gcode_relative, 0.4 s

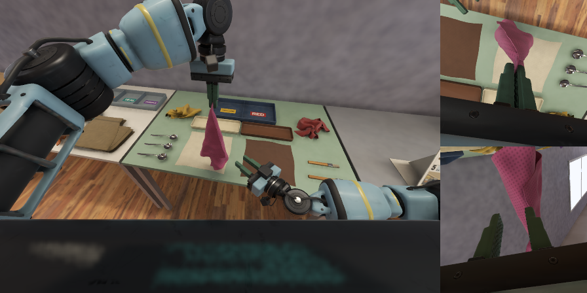R 404 -80 998, 76 64 -10, -64 76 0, 31. L 500 22 1180, -10 1 -99, 20 98 -1, 2. Base. Head 0 49. Camera 94 0 1437, 66 0 -75, 0 -100 0

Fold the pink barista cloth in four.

T2 G91 G1 X7.6 Y-2.8 Z-2.4 A0.1 B-0.6 C-15.3 S4.5
